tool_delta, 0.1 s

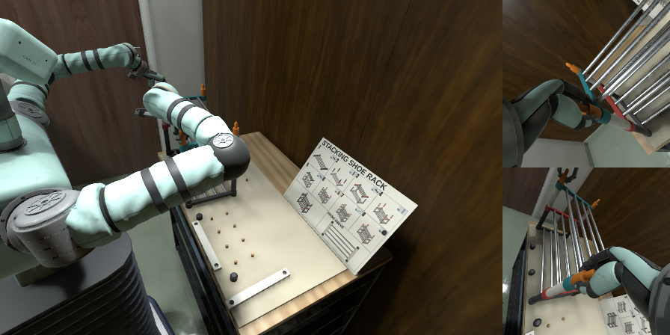R -195 459 751, 0 100 3, 29 -3 96, 14, tips 13 26 104, 20 53 105, 5 53 104. L -362 459 1103, 3 99 10, -88 7 -47, 14, tips 11 -27 104, 20 -53 105, 5 -53 105. Base. Camera 783, 4 60 80, 100 -7 0

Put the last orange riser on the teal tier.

R500500503500500500486t502519492i498487495m500492497 L500501503500500500486t502480492i498511496m501510495 B500500500
